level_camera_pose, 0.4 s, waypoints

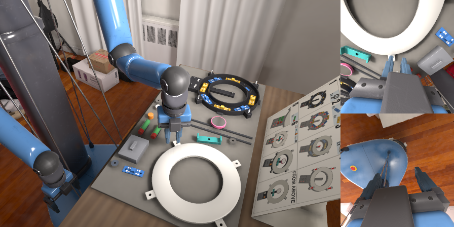R -370 839 416, 0 100 0, -47 0 -88, 94. L 24 567 487, 1 100 0, -99 0 -10, 23. Base. Camera 1393, 2 69 73, 100 -3 0
R408710354500600500453500412094 L506642372501600500401500490023 B500500500

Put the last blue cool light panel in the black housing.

L479643351500600499403500525023
